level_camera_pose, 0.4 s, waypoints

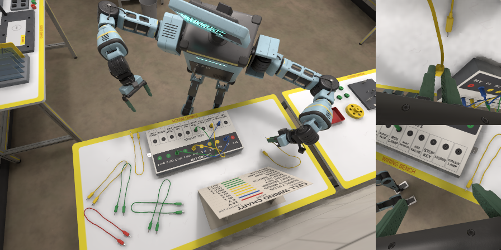R -176 842 567, 38 88 -28, -59 0 -81, 110. L 512 948 424, -33 90 27, -83 -14 -54, 12. Base. Camera 1056, 6 88 46, 100 -7 0
R456711392538588472441500419110 L628737356467590527417486446012 B500500500

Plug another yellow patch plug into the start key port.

L620731360479598499408480466000
